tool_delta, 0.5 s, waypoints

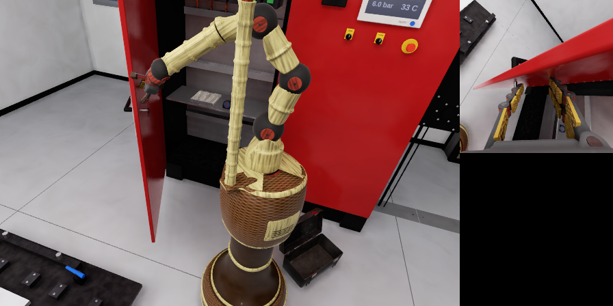R -363 566 1232, -46 66 60, -4 -69 72, 60. Camera 1817, 4 58 81, 100 -7 0

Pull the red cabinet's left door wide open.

R614499552497512496501
